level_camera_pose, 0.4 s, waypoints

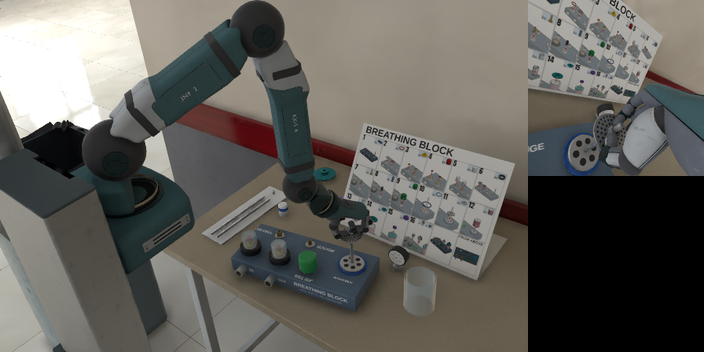R 117 848 1005, 3 100 9, 98 -5 18, 6, tips 18 30 107, 19 58 107, 6 44 67. Base. Camera 996, -6 54 84, 99 12 0
R529712501503600509598495518006t500500500i500500500m500500500 B500500500

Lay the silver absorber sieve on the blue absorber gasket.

R529715501503599513599495513004t500501499i500497499
